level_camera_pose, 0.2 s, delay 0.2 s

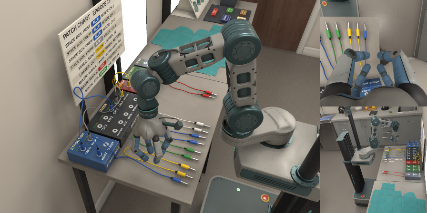R -10 772 590, 9 97 -21, -92 1 -38, 34, tips 0 -27 158, 26 0 158, 0 27 158, -26 0 158. Base. Camera 1758, 1 68 73, 100 -2 0
R498693397509597479408501462034t500500500i500500500m500500500r500500500 B500500500

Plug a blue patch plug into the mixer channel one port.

R507698396535590474411523461035
